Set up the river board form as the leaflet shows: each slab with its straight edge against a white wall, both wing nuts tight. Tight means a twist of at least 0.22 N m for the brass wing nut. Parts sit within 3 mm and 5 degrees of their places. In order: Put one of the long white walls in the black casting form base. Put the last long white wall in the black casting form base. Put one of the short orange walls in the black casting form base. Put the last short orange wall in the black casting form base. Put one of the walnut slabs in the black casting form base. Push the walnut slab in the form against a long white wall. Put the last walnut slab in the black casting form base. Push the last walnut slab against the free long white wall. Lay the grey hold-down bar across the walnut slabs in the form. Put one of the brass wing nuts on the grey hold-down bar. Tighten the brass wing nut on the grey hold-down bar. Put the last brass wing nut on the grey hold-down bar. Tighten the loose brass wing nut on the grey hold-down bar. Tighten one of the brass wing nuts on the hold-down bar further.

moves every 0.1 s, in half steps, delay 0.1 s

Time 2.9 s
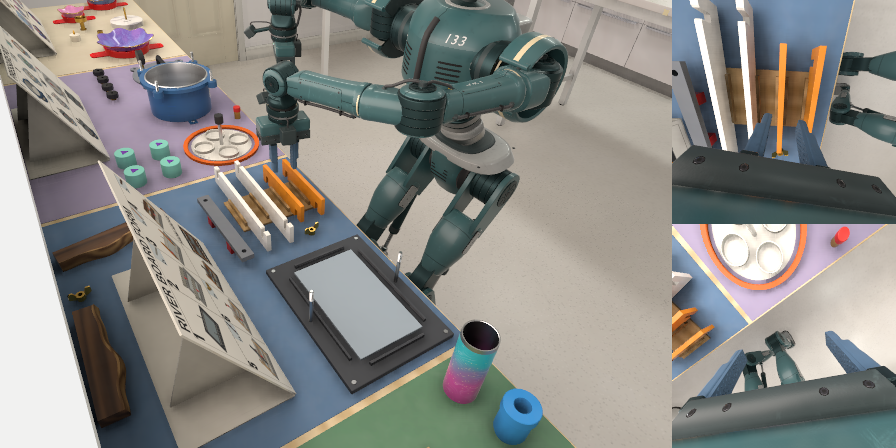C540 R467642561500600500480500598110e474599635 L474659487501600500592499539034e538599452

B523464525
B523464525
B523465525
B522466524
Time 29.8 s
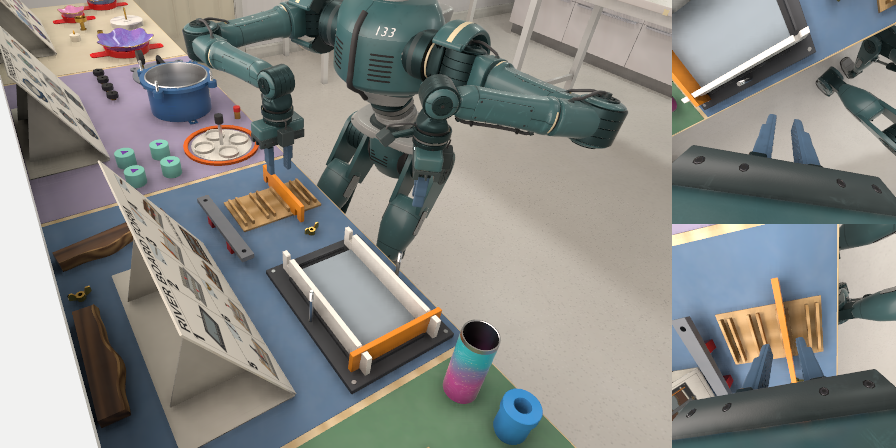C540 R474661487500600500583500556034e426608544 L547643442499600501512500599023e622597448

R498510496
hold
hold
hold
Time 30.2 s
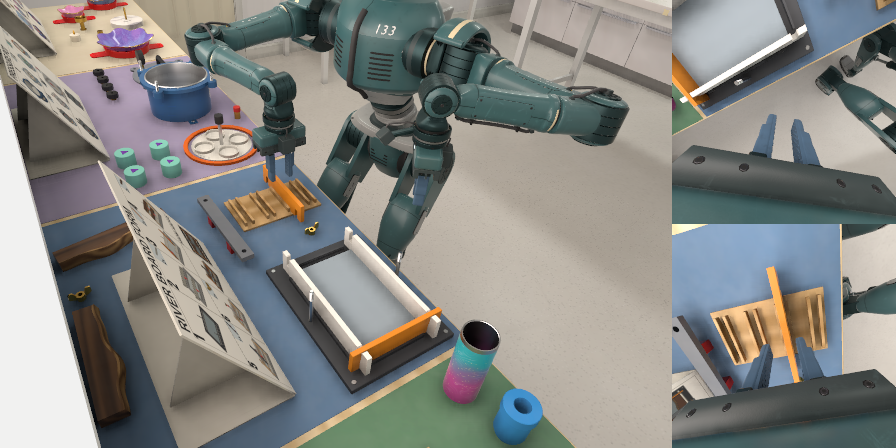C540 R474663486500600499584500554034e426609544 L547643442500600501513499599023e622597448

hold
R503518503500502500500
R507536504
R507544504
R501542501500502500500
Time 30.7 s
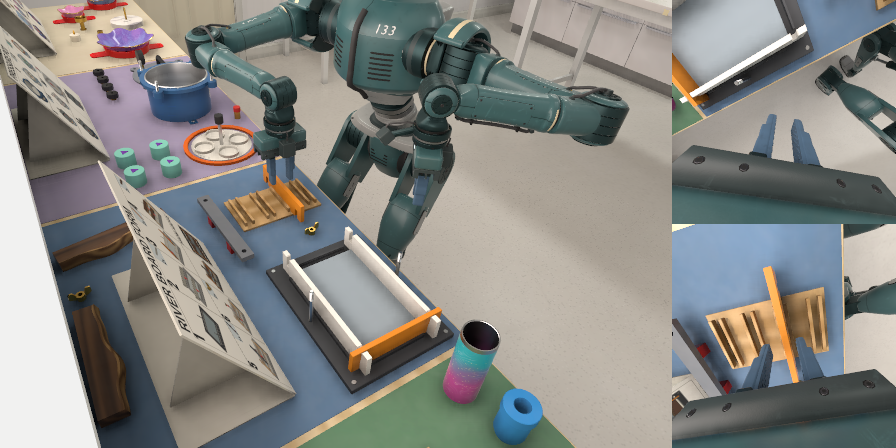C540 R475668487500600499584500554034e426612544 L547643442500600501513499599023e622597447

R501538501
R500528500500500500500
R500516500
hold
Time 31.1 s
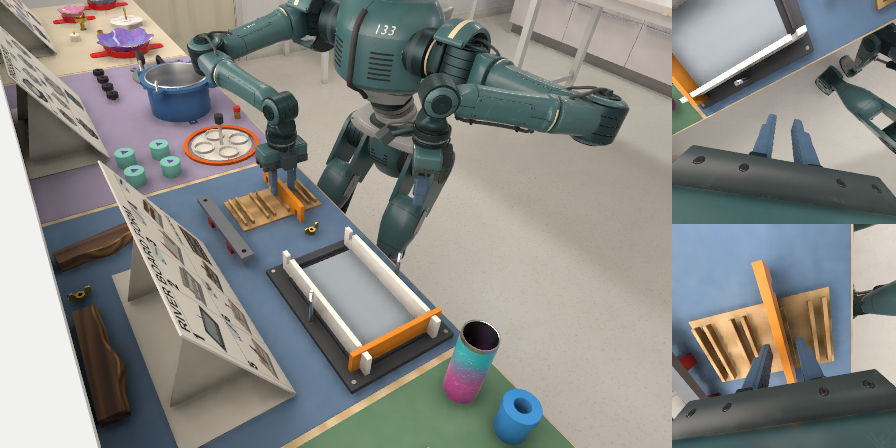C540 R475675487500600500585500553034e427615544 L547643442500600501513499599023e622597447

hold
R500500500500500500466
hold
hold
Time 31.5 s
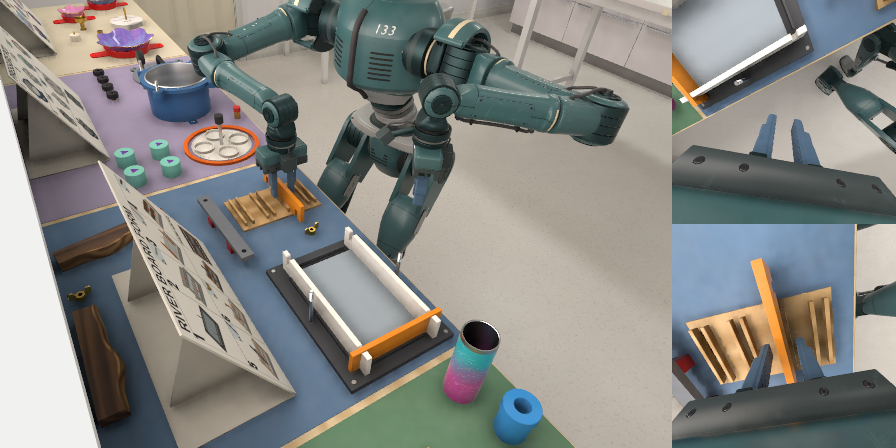C540 R475676487500600500585500553027e427615544 L547643442500600501513499599023e622597447

hold
hold
hold
hold
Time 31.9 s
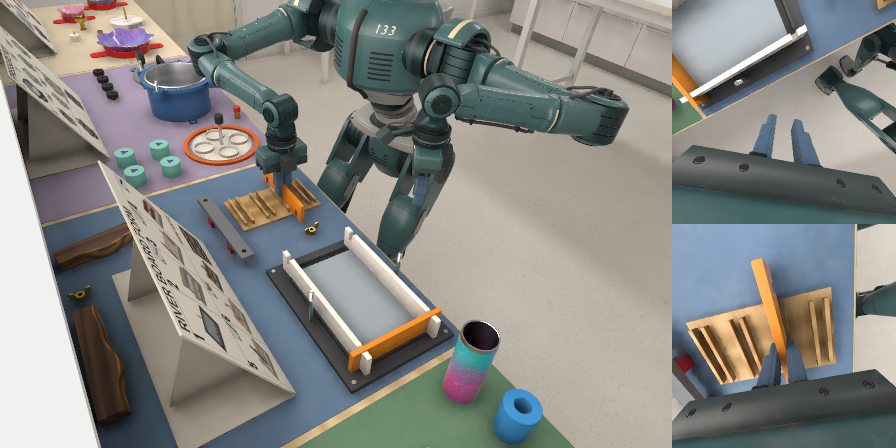C540 R475676487500600500585500553009e427615544 L547643442500600501513499599023e622597447

hold
R499470501
R492442506500498500500
R462440522500488500500
R430454542500478500500
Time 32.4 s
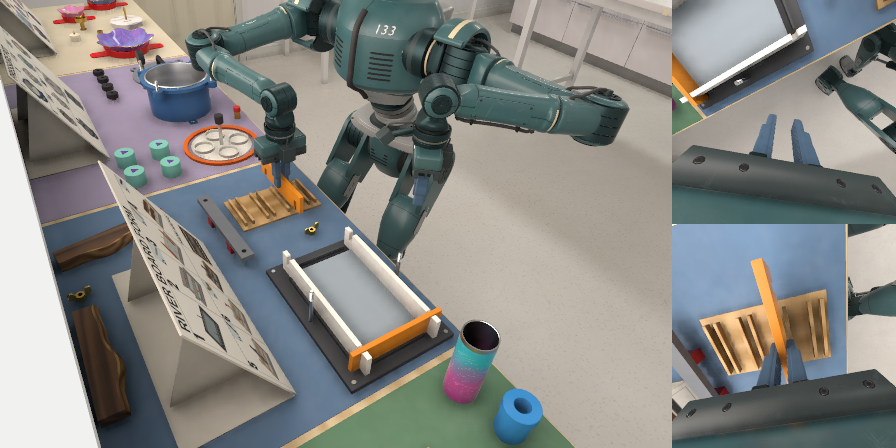C540 R472667489500600499583500556009e424611547 L547643442500600501513499599023e622597447

R412460556500474500500
R410460559500472500500
R411462560503470500500
R411462560503470500500
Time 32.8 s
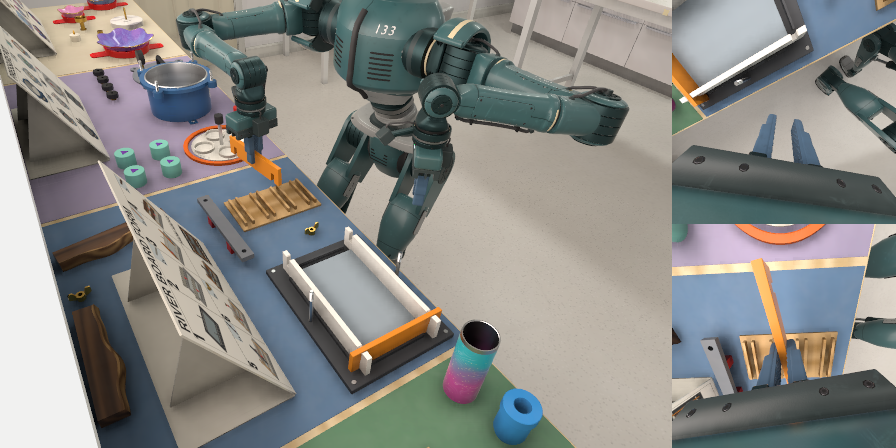C540 R453658501501600499569500572009e415606566 L547643442500600501513499599023e622597448

R410464562501472501500
R410464562500472500500
R415468558500474500500
R424474552500476500500
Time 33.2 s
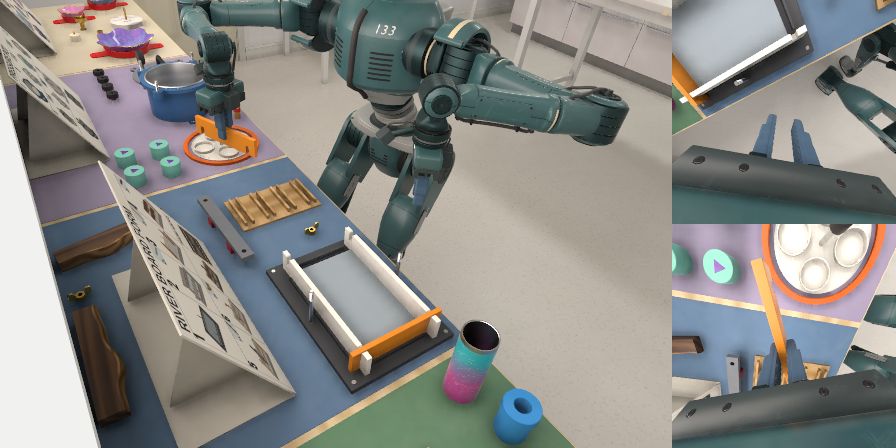C540 R434651514501600499553500585009e412602586 L547643442500600501513499599023e622597448

R443480537501482501500
R460484526501488501500
R478490513
R490496505500496500500
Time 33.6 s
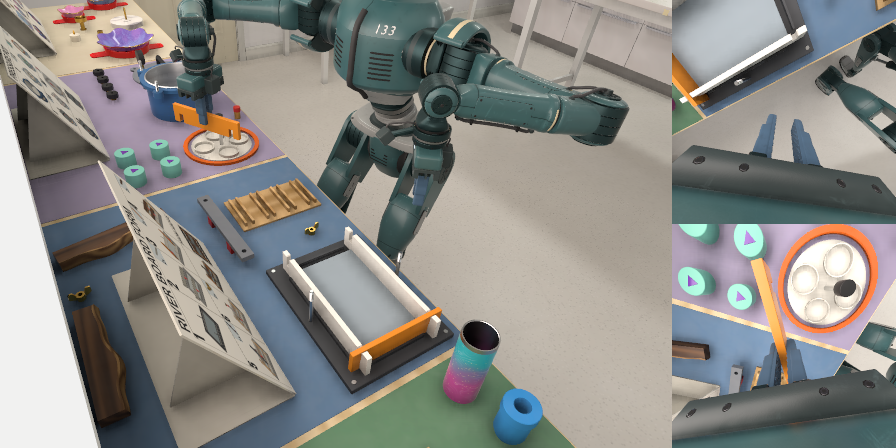C540 R425647520501600500545500589009e413601594 L547643442500600501513499599023e622597448

hold
hold
hold
B501499503
B501499509
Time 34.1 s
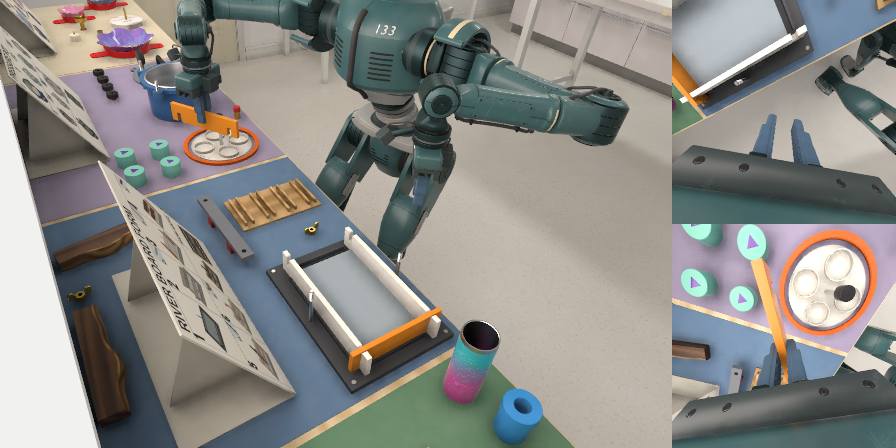C540 R425647520500600500543500590009e412601594 L547643442500600501513499599023e622597448

B501499518
R500498500 L500500500 B502498528
B503497538
B503497547
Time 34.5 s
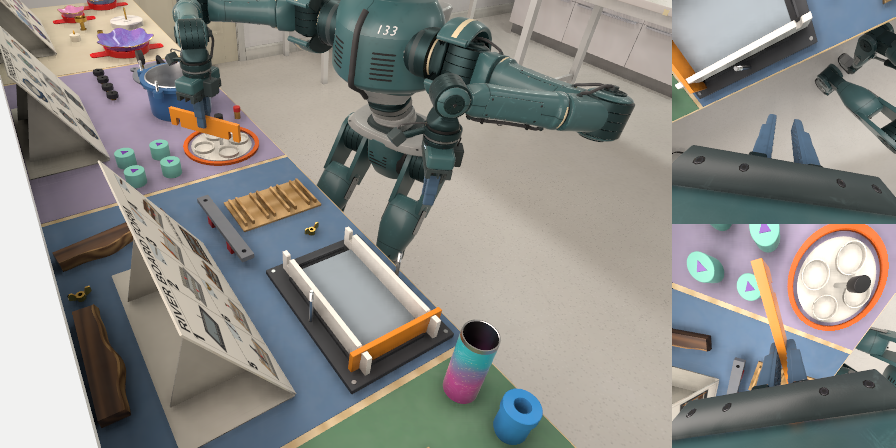C540 R427647511501600500536500593009e409601584 L555643443500600501505499600023e629597454

B503497555
B504496563
B505496569
B505495573
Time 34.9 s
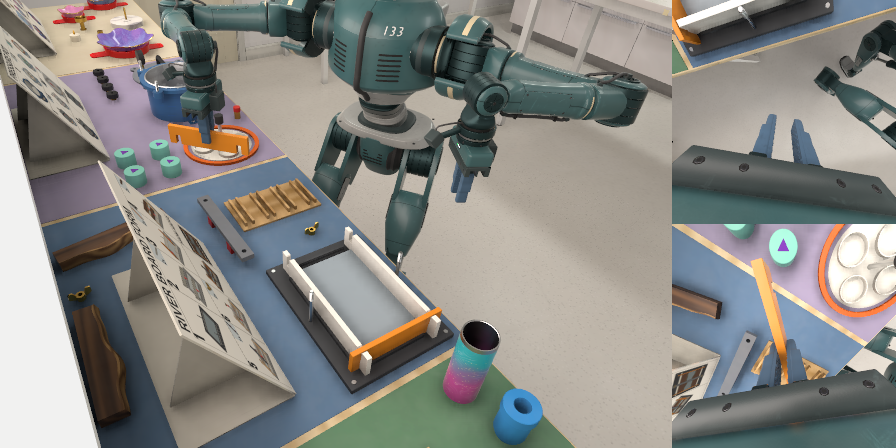C540 R434647491501600500519500598009e404601559 L573643447500600500487500599023e644597472

B505495577
B505495580
B506495582
B506495582
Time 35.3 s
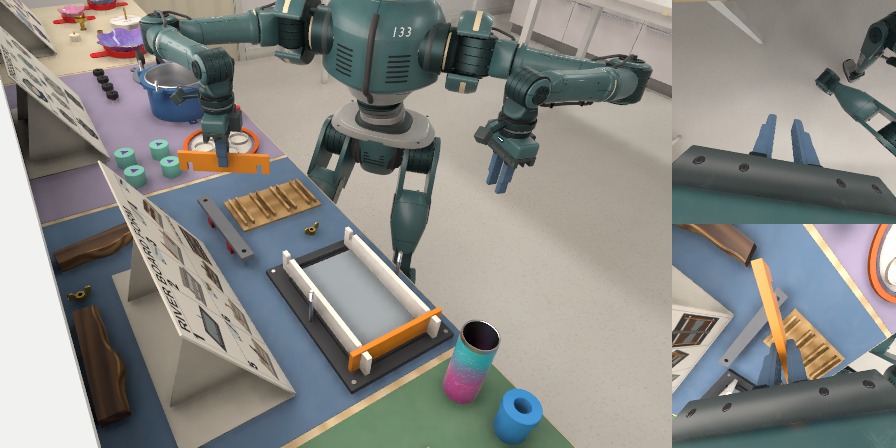C540 R450647468501600500495500600009e404601527 L594643458499600500464499593023e658597498

B506495581
B505496579
B505496576
B505496571
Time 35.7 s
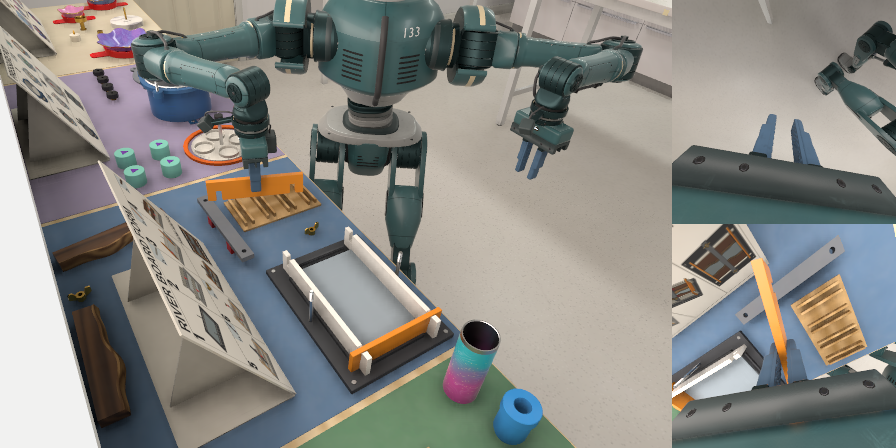C540 R470647448500600500472500596009e412601495 L613643473499600500443499582023e665597527

R500500500 B505495565
B504496559
B503497552
B503498543
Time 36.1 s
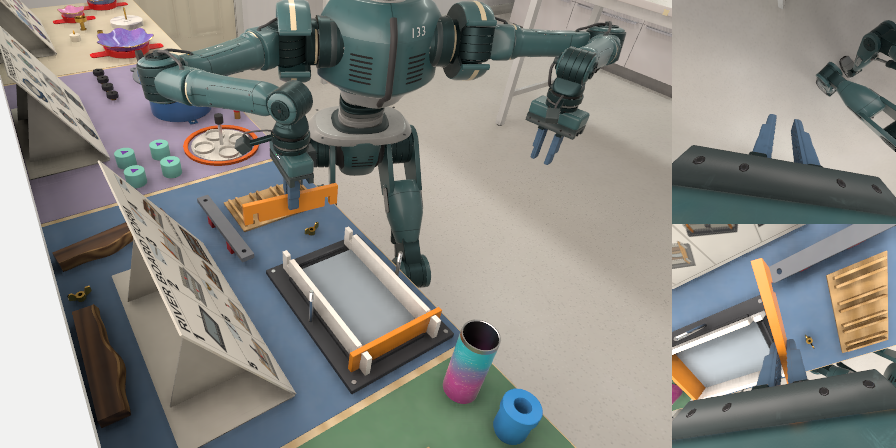C540 R489647437500600500455500589009e423601473 L625643487499600500429499571023e666597549

B502498534
B502498524
B501499514
hold
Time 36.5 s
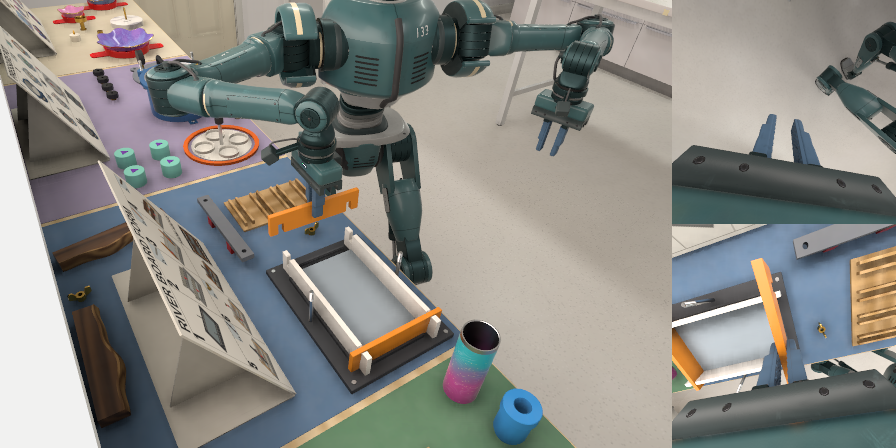C540 R497647433500600500448500586009e429601464 L629643493499600500424499565023e666597559

hold
hold
hold
hold
R511528499500498500500
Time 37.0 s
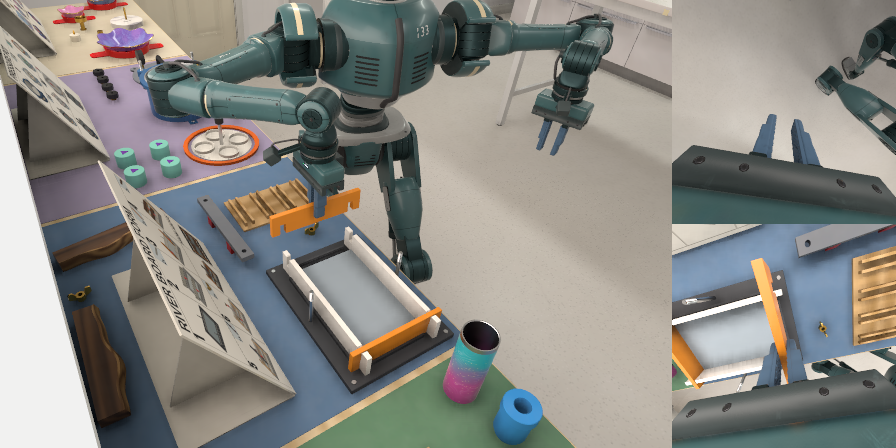C540 R497647434500600500448500586009e429601464 L629643493499600500424499565023e666597559

R521554497500496500500
R518556495
R511542497500498500500
R504524498
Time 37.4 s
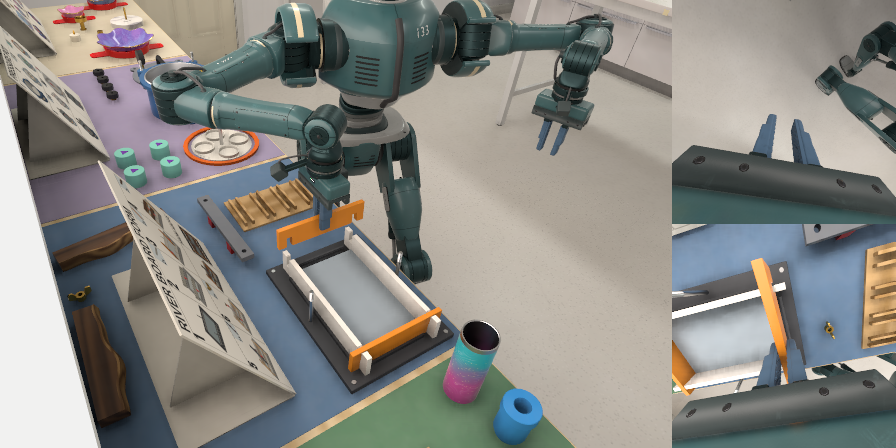C540 R500657433500600501447500585009e431605462 L629643493499600500424499565023e666597559

R500510500
hold
hold
R500500500
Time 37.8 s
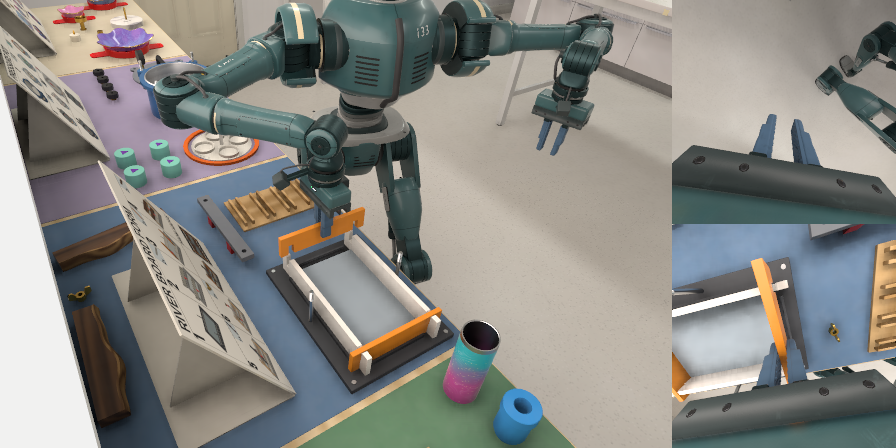C540 R501659433500600501447500584009e431606462 L629643493499600500424499565023e666597559

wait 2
R501514499
R501528499
R500532500
R500528500
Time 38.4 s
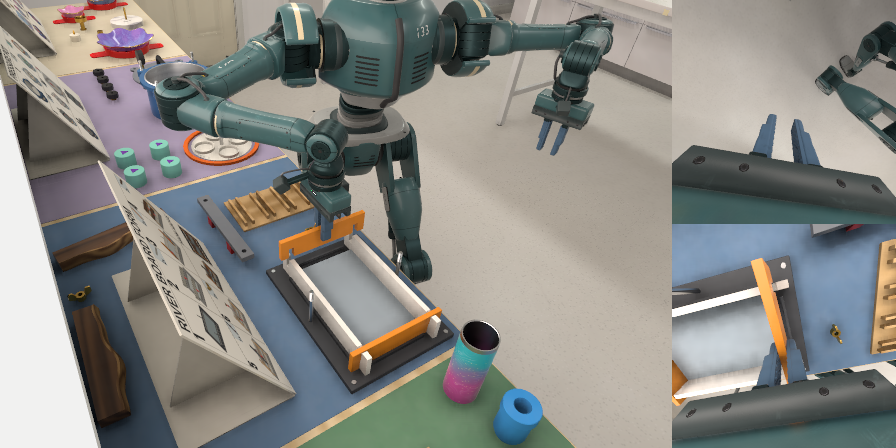C540 R501663433500600501447499584009e431607462 L629643493499600500424499565023e666597559

R500528500
R500528500
R500528500
R500526500
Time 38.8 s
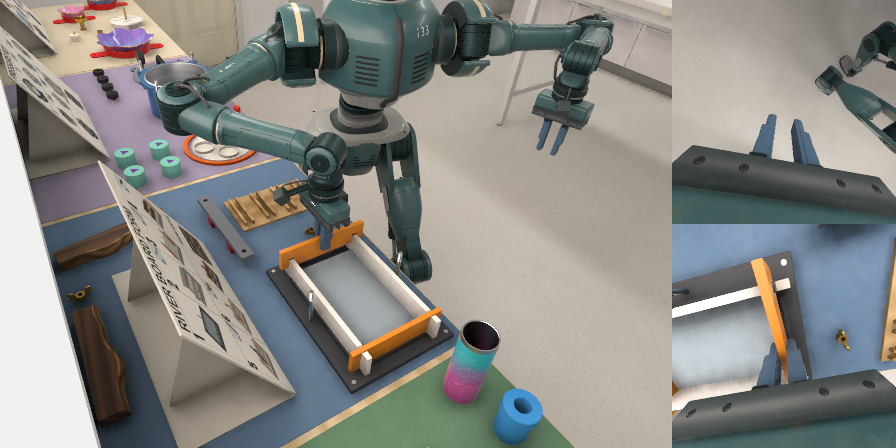C540 R501669433500600501447500585009e432610462 L629643493499600500424499565023e666597559

R500524500
R500522503
hold
R500504500
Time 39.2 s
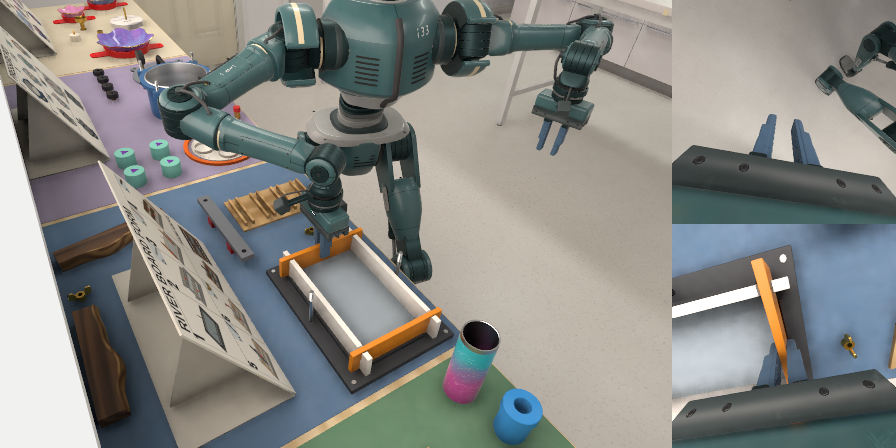C540 R501674433500600501446500584009e432612462 L629643493499600500424499565023e666597559

hold
hold
R500500500
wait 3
R500500500500500500514
R500500500500500500513
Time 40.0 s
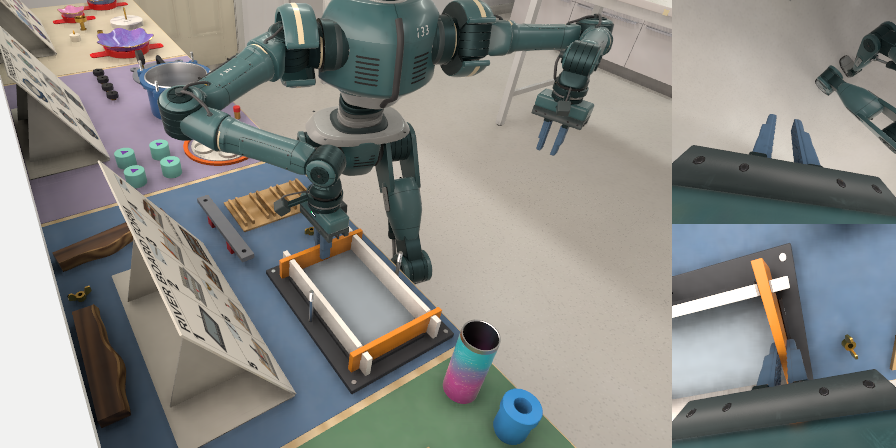C540 R501674433500600501446500584012e432612462 L629643493499600500424499565023e666597559

hold
hold
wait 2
R500472500
R499444501499502499503
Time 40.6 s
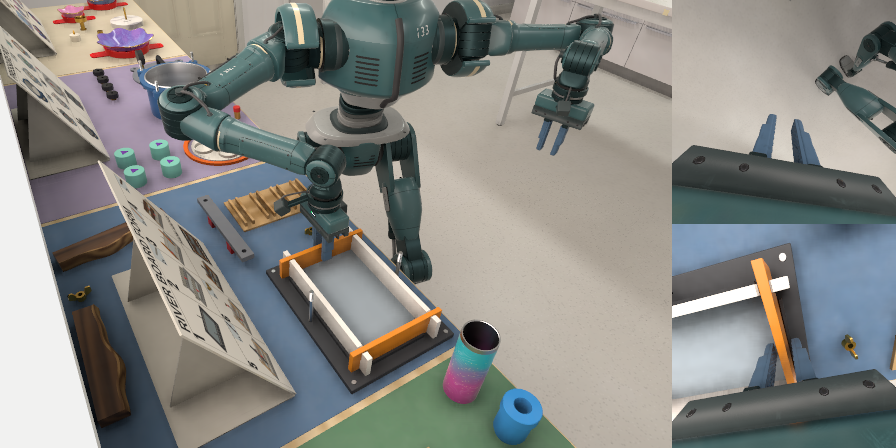C540 R501674433500600501446499584022e432611462 L629643493499600500424499565023e666597559

R489434506500510492500
R475444516503520481506
R459466522505534470500
R445486526506548460507
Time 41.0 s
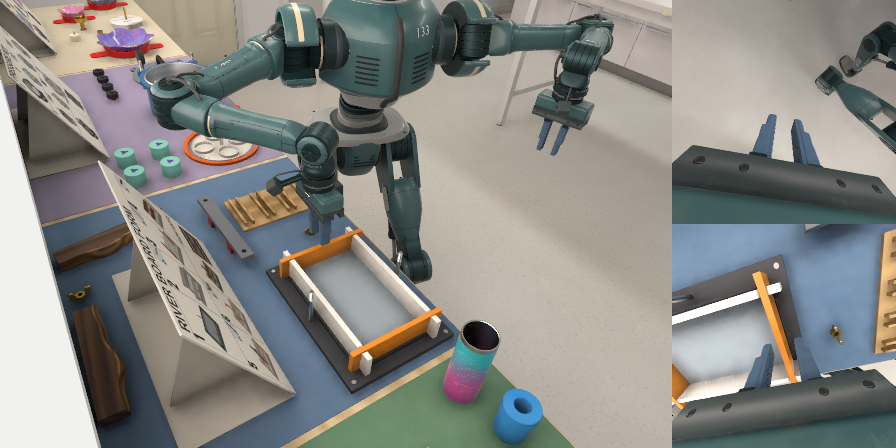C540 R497661435510599501456504590031e422607470 L629643493499600500424499565023e666597559

R436494529507552456500
R434492529507552456507
R429492528506554457500
R421490528505556459508
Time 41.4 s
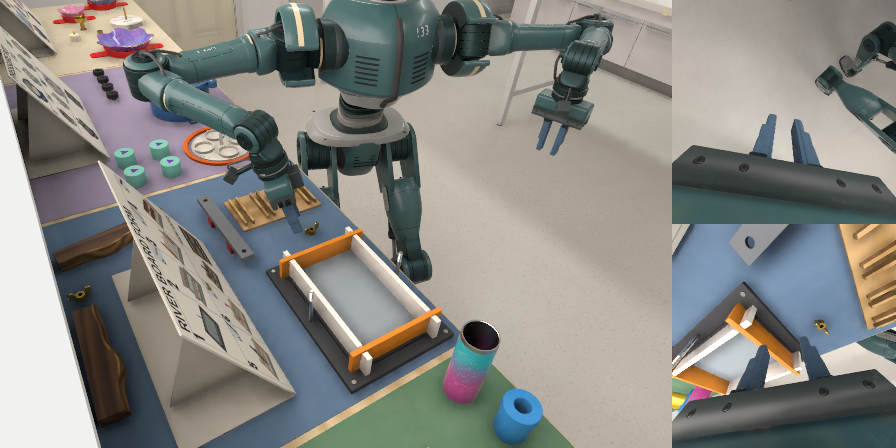C540 R483659441540591495495507600045e404602498 L629643493499600500424499565023e666597559

R406494534504558463500
R393498536501558469508e484454655
R380504535500558479500e501466646
R373508537499554489507
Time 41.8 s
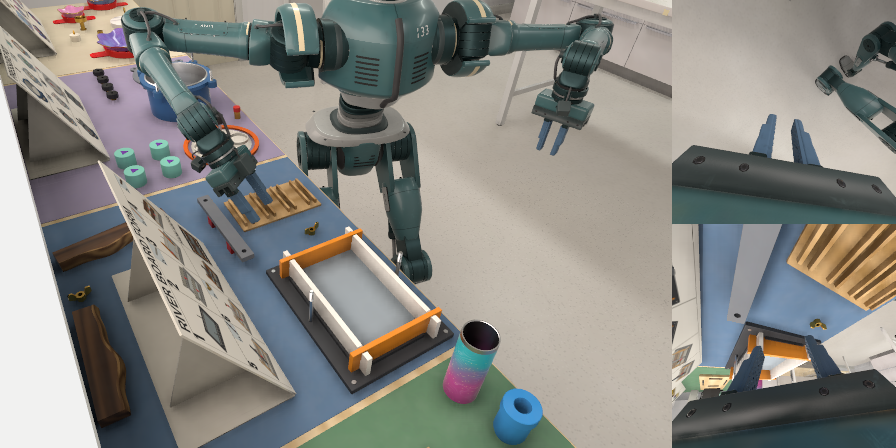C540 R462658449556579475538502592062e400592530 L629643493499600500424499565023e666598559

R367510537500552494500
R365508534500550497506
R367510523500546500500
R370512507497542500503e515510546
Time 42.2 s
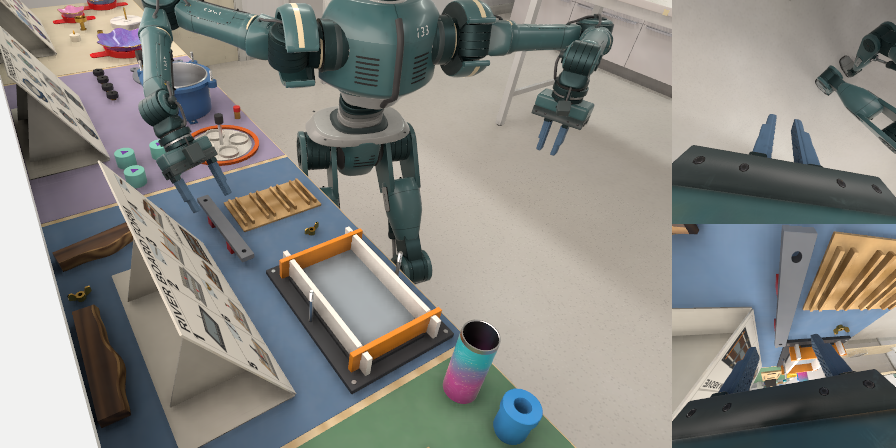C540 R434660456546576455570500571075e406588551 L629643493499600500424499565023e666597559

R377514481494536500500e502524515
R386514460494528500500e491530489
R396514439493520502500
R405514426490514502500
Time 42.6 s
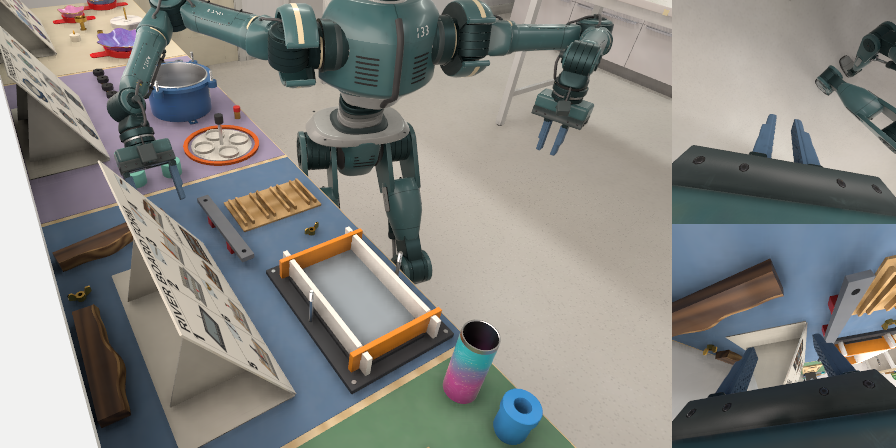C540 R408663452534574442585502552078e404594550 L629643493499600500424499565023e666598559

R415514418490512502500
R423514418490510502500
R443512414492508503500
R461510411492504503500
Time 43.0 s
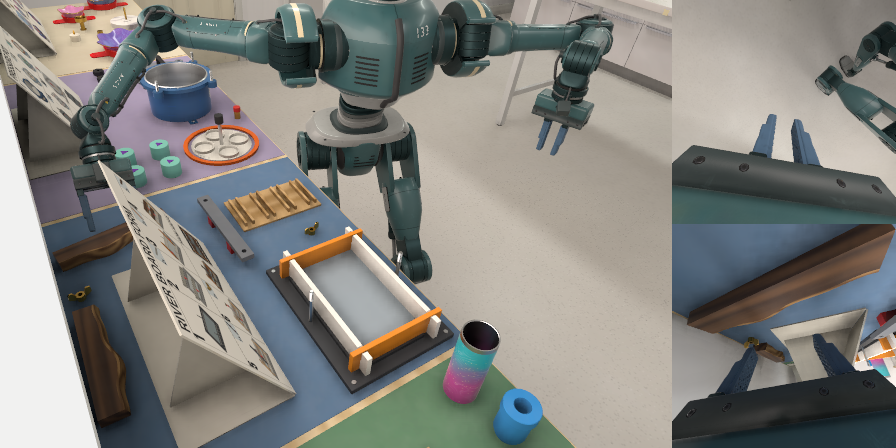C540 R390666435528570434589506544078e400602535 L629643493499600500424499565023e666598559

R484510413
R500510416
R516508423499498501500
R523506429
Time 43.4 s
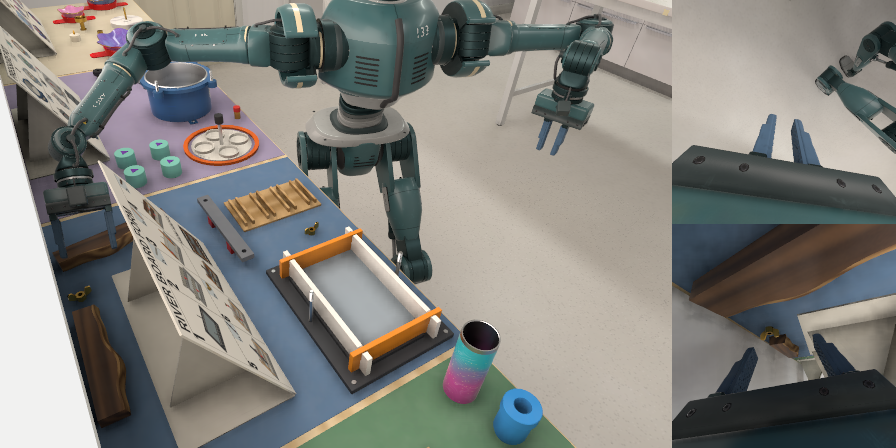C540 R387668417527568432590508544078e400603517 L629643493499600500424499565023e666598559

R525504436500498500500
R525504439501496501500
R525506442
R525506445
